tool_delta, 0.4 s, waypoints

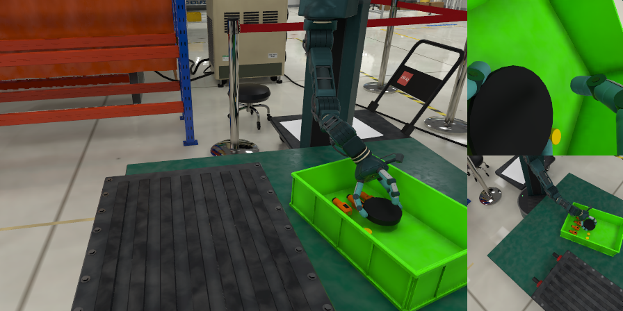R 435 622 879, 24 57 -79, -74 -42 -53, 102, tips 0 -71 153, 34 20 152, -58 34 152. Camera 1184, -1 46 89, 100 1 0

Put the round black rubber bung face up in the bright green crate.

R484491513501499500487t499514502i504502501m522494500
